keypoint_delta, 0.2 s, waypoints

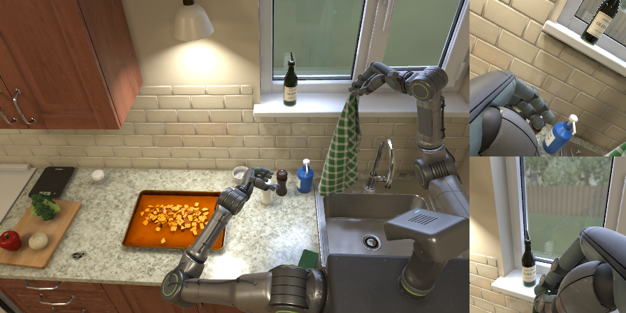R 351 707 1055, -62 74 26, 2 -31 95, 0, tips 17 45 149, 26 61 150, 4 58 150, -15 58 144, -33 60 130. L 78 1064 1001, 83 47 29, 33 -1 -94, 50, tips 18 -22 148, 25 -90 149, 5 -90 149, -15 -90 145, -33 -93 130. Camera 2292, -4 68 73, 100 7 0

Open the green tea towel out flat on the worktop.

R511490505475468523484471522t502513496i499492498m500497498r500501500l500500500 L541480505501499499496499507t500500500i500500500m500499500r500499500l500500500
